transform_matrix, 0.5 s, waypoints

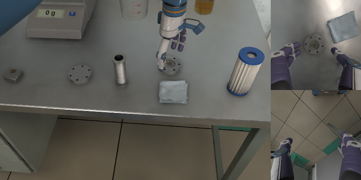R 659 -225 92, 0 0 -100, 0 100 0, 126, tips 0 -75 146, 12 74 147, -12 74 147. L 667 350 52, -2 -1 -100, -94 -34 2, 83, tips 0 51 146, 12 -50 147, -12 -49 147. Camera 252 -32 565, 38 52 -77, 78 -63 -4
right matrix: -1.000 0.000 -0.003 0.659 0.000 1.000 0.000 -0.225 0.003 0.000 -1.000 0.092; gripper: 0.126; thumb: 0.000 -0.075 0.146; index: 0.012 0.074 0.147; middle: -0.012 0.074 0.147
left matrix: 0.336 -0.942 -0.018 0.667 -0.942 -0.336 -0.012 0.350 0.005 0.021 -1.000 0.052; gripper: 0.083; thumb: 0.000 0.051 0.146; index: 0.012 -0.050 0.147; middle: -0.012 -0.049 0.147

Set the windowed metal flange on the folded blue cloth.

right matrix: -1.000 0.000 -0.002 0.659 0.000 1.000 0.000 -0.225 0.002 0.000 -1.000 0.092
left matrix: 0.338 -0.941 -0.009 0.673 -0.941 -0.338 -0.008 0.352 0.005 0.011 -1.000 0.017; gripper: 0.084; middle: -0.012 -0.050 0.147
